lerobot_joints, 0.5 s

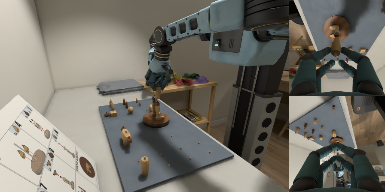R joints 62 99 -71 124 -54 56 25, 381 -264 1005, 16 65 -74, -97 24 0, 0, tips 19 -5 129, 19 5 130, -19 5 130, -19 -5 130. L joints 96 36 -102 106 -83 61 78, 454 30 971, 6 -34 -94, 99 17 0, 20, tips 19 16 131, 19 -20 131, -19 -12 130, -19 12 129. Torso joints 721. Base. Camera 634 685 1165, -18 -93 -34, -98 19 -2
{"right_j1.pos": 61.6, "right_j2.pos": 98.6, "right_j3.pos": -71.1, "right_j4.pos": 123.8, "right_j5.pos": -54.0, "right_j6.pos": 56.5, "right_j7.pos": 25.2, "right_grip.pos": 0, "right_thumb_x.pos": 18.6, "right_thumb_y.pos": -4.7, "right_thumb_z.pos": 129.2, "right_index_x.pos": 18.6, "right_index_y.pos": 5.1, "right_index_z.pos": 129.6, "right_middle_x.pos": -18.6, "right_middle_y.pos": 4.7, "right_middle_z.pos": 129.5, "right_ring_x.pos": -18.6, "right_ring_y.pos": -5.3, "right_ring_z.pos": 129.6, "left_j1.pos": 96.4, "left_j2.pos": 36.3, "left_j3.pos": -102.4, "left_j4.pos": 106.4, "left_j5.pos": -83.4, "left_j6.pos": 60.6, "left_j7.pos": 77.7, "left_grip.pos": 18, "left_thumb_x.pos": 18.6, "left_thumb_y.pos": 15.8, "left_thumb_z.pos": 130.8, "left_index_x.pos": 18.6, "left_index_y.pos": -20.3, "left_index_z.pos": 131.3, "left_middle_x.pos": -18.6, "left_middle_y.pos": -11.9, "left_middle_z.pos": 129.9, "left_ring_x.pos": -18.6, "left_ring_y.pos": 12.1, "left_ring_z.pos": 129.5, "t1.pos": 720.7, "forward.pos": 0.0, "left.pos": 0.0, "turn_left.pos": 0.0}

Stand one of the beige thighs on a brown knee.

{"right_j1.pos": 61.6, "right_j2.pos": 98.6, "right_j3.pos": -71.1, "right_j4.pos": 123.7, "right_j5.pos": -54.0, "right_j6.pos": 56.5, "right_j7.pos": 25.2, "right_grip.pos": 0, "right_thumb_x.pos": 18.6, "right_thumb_y.pos": 12.2, "right_thumb_z.pos": 119.2, "right_index_x.pos": 18.6, "right_index_y.pos": -20.3, "right_index_z.pos": 113.1, "right_middle_x.pos": -18.6, "right_middle_y.pos": -21.2, "right_middle_z.pos": 112.1, "right_ring_x.pos": -18.6, "right_ring_y.pos": 20.2, "right_ring_z.pos": 113.1, "left_j1.pos": 95.4, "left_j2.pos": 35.4, "left_j3.pos": -102.7, "left_j4.pos": 104.7, "left_j5.pos": -82.9, "left_j6.pos": 60.7, "left_j7.pos": 76.7, "left_grip.pos": 5, "left_thumb_x.pos": 18.6, "left_thumb_y.pos": 12.7, "left_thumb_z.pos": 129.4, "left_index_x.pos": 18.6, "left_index_y.pos": -14.8, "left_index_z.pos": 129.5, "left_middle_x.pos": -18.6, "left_middle_y.pos": -12.5, "left_middle_z.pos": 129.2, "left_ring_x.pos": -18.6, "left_ring_y.pos": 12.3, "left_ring_z.pos": 129.6, "t1.pos": 720.7, "forward.pos": -0.1, "left.pos": 0.0, "turn_left.pos": 0.0}
